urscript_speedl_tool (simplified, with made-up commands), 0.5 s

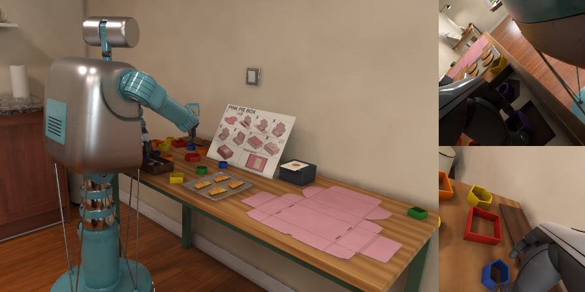R -133 512 1863, 0 100 0, 4 0 100, 32, tips 15 15 124, 15 79 125, 6 44 74. L -336 518 1584, 0 100 0, -71 0 70, 15, tips 15 -25 124, 15 -65 125, 7 -45 63. Base. Camera 562, 1 28 96, 100 -4 0

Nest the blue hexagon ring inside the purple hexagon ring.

right: speedl(in_tool([0.002, 0.003, 0.024, 0.00, 0.00, 0.00]), a=5)
right: rq_move(159)
right: set_thumb([0.000, -0.004, 0.000])
right: set_index([0.000, 0.002, 0.000])
right: set_middle([0.000, 0.000, 0.000])
left: speedl(in_tool([0.000, -0.001, 0.016, -0.05, 0.02, -0.02]), a=5)
left: rq_move(255)
left: set_thumb([0.000, 0.000, 0.000])
left: set_index([0.000, 0.000, 0.000])
left: set_middle([0.000, 0.000, 0.000])
set_base([0.000, 0.000, 0.000])
